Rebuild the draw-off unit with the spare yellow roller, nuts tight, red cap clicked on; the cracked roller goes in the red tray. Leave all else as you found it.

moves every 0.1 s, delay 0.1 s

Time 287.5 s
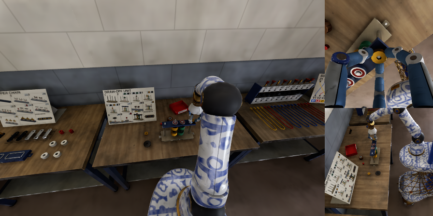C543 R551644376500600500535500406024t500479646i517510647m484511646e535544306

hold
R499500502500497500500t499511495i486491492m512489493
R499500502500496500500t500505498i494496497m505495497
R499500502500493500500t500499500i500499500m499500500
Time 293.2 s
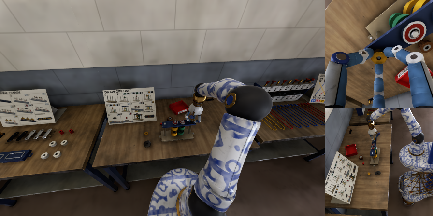C543 R551645376500600500467500594023t500481645i517508645m483510645e550544304

R500499502500553499500e492499501
R500499502500554499500
R500499501500554500500
R500499501500554500500
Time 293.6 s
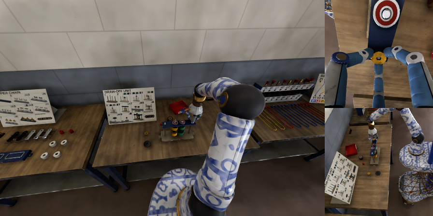C543 R551645376500600500544500590022t500481645i517509645m483509645e546544304

R500499501500553500500
R500499501500554500500
R500499501500553500500
R500499501500554499500i472485480m529485480
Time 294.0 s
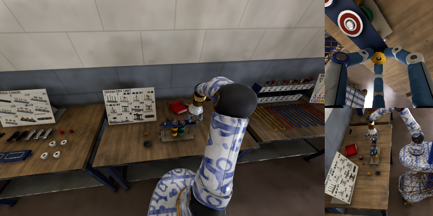C543 R551645376500600500594500533022t500481645i516509645m482509645e542544305

R500499501500553499500
R500499500500553500500
R500499500500554500500
R500499501500554500500m530484479
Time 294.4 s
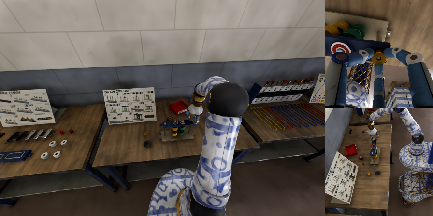C543 R551645376500600500590500456022t500481645i516509645m482510645e538544306

R500499501500553500500e494500501
R499499500500549500500
R499499500500531499500
R499499500500512500500
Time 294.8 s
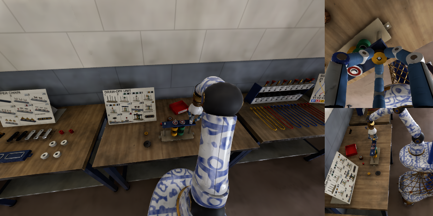C543 R551645376500600500538500408022t500482645i517509645m483511645e535544306

R500499500500502500500t500521488i470484479
hold
Rt500516492i476488486m522486486
R500499500500498500500t500506497i491496496m508495496
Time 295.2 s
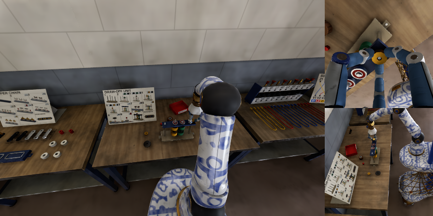C543 R551645376500600500534500406023t500482645i517509645m483511645e535544306

R499499500500496500500t500499500i501500500m500501500
R499499500500493500500t500499500i501500500m499501500
R500499500500488500500t500498500i501500500m499501500
R500500500500472500500t500498500i501500500m499501500
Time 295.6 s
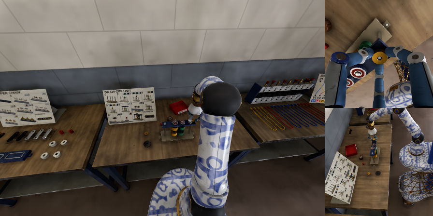C543 R551645376500600500541500409027t500480645i520511646m481512646e535544306

R500500500500456500500t500496500i503501500m497502500
R500500500500447500500t500497500i503501499
R500500500500446500500i502501499
R501500500500446500500t500498500i502501500m498501500
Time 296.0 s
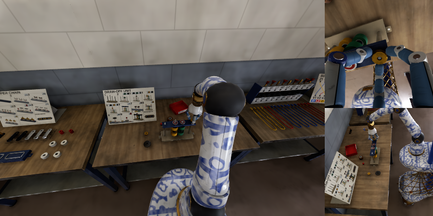C543 R550645377501600500588499452033t500476645i522512646m479514646e539544305

R501500500500446501500t500497501i502502501
R500500500500447501500t500497501m498500500
R500500500500447500500e512501498
R500500499500446500500t500498501m499500501
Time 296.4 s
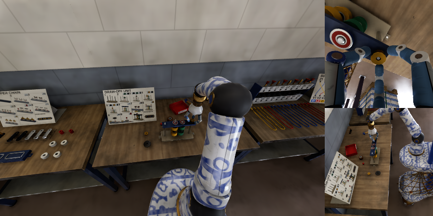C543 R551645377500600500596500528038t500474646i524513646m477514646e543544305

R501499499500445500500
R500499500500446500500
R500500500500446500500
R500500500500446500500
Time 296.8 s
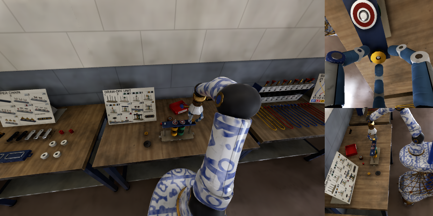C543 R551645376500600500547500588040t500472647i524513647m476514647e547544304

R500500500500445500500
R500500500500446500500
R500500500500447500500e514503500
R500500500500446500500
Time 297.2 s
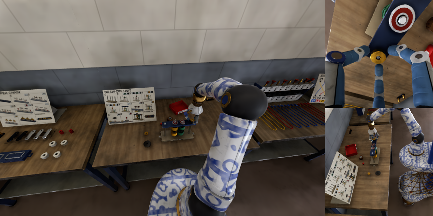C543 R551645376500600501469500595040t500472647i524514647m476514647e552545303

R501500500500446500500
R500500500500446500500
R500500500499447500500
R500500500499446500500
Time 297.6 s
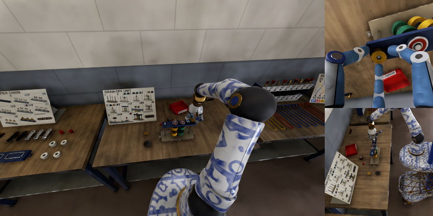C543 R551645376500600500411500545040t500472647i524514647m476514647e557546303

R500500500500446500500
R500500500500446500500
R500500500500446500500e518507499
R500499500500445501500
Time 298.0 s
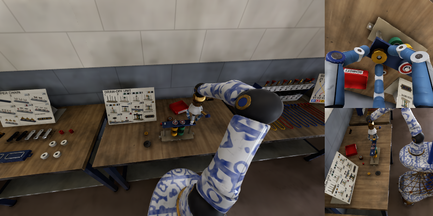C543 R551645377500600500405500467040t500472647i524514647m476514647e563548303

R501500499500446501500
R500500499500446500500
R500500500500450500500
R500500500500468500500
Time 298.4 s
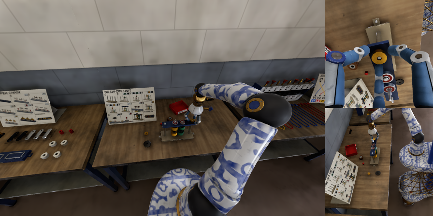C543 R550645376500600500457500410040t500472647i524514647m476514647e570552303

R500500500500488500500
R500500500
hold
Rt500503500i498499500m503498500
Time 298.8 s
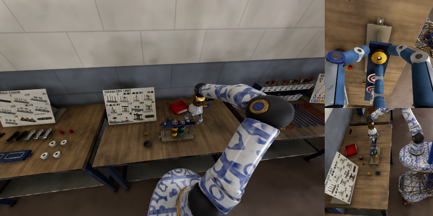C543 R551645376500600500475500403040t500472647i524514647m476514647e570552303

R500500500500501500500t500505500i496498500m505497500
R500500500500502500500t500505500
R500500500500504500500t500505500i496498500m504497500
R500500500500507500500t500505498i495497498m506496497
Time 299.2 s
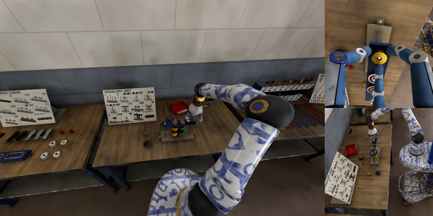C543 R551645377500600499473499404031t500477647i521512647m480512647e570552303

R500500500500511500500t500516492i480489489m521488488
R500499500500517500500t500519490i476486485m526485484
R500499500500531500500t500515493i480489489m521487488
R500499500500545500500t500518491i474488485m525484484
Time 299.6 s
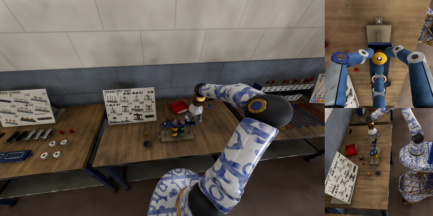C543 R551645376500600499454499411024t500481645i519508645m483511646e568551303

R500499500500552499500t500519490i472489483m526483482
R500499500500553499500t500522488i468488480m529481479
R499499500500553500500t500523486i466487477m531480476
R499498500500554500500t500524486i465487476m531479475
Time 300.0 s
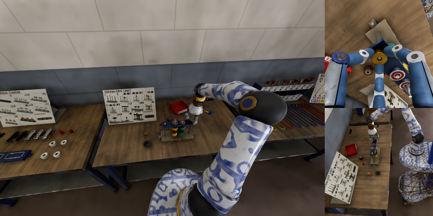C543 R551645376500600500406500467023t500482645i519507645m484511646e561548303

R499498500500554500500t500523486i466487477m530480476
R499499501500553499500t500523487i466488478e489496500
R499498501500553499500
R499498501500554500500
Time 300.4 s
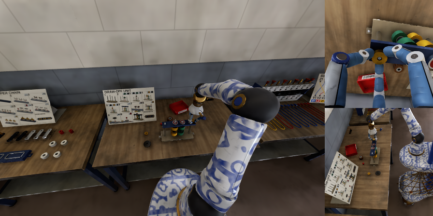C543 R551645376500600500410500544023t500482645i519507645m483510645e555546304

R499499502501553500500t500522487i467489478m529480477
R499498502500553500500
R499498502500553500500i467491479m529481478
R499499502500554500500
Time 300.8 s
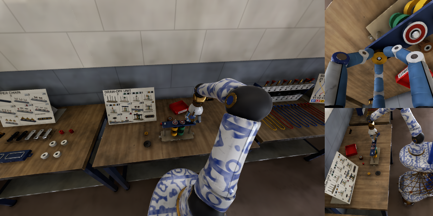C543 R551645376500600500467500594023t500481645i518507645m483509646e550545304

R500498502500553500500t500524486i467490478m531482476
R500498502500553500500
R500499502500554499500i467488478m533482476
R500499502500553499500
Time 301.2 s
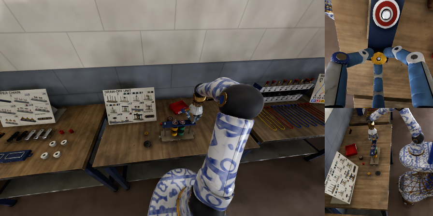C543 R550645376500600500544500590023t500481645i517508645m481509646e546544305

R501498501501553500500
R501498501501554500500e494499500
R501499501500553500500i469489479m534484476
R501499501500554500500
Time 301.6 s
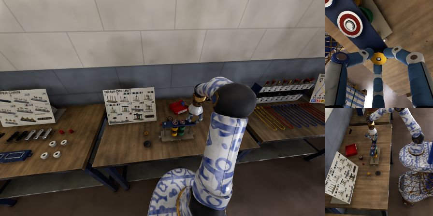C543 R550645376500600500594500533023t500481645i516509645m481508646e543544305

R500498500500554500500
R500498500500553500500t500522487
R500499500500553500500
R500499500500553499500
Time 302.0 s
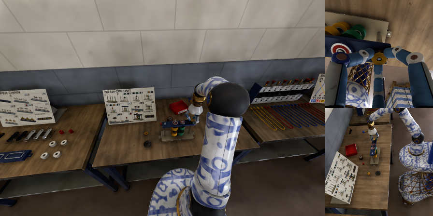C543 R550645376500600500590500457023t500482645i516509645m481509646e538544306

R500499500500553500500
R500498500500550500500
R500498500500532500500t500522487i467488477m535482474
R499499500500512500500
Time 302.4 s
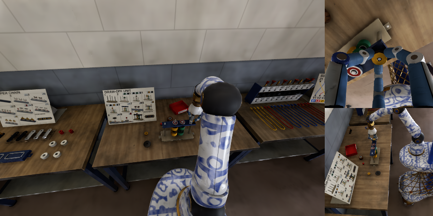C543 R551645376500600500538500408023t500482644i517509645m481510646e535544306

hold
hold
R499498499500497500500t500517491i475488484m528486482
R499498499500495500500t500506498i490496496m510495496
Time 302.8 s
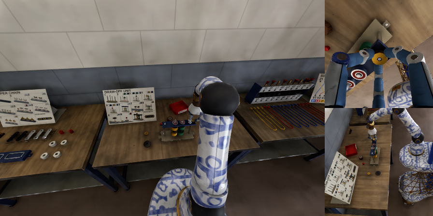C543 R551646377500600500534500406023t500482644i517509645m482510646e534544307

R499499500500493500500t500499500i500500501m500501500
R499499500500488500500t500499500i500501500m499501500
R499499500500472500500t500499499i501501499m499501499
R500500499501455500500t500498500i501500499m499501500
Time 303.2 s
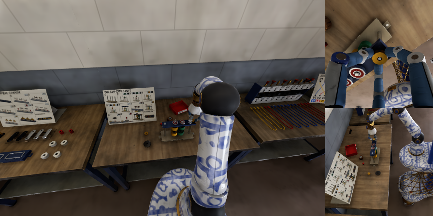C543 R550645377500600499548500412027t500480645i519511646m480511647e535544306

R501500499501448500500t500497500i502500499m497502500e512499497
R501499500500447500500
R500499500500446500500i502501500
R500500500500446500500t500497501i502502501
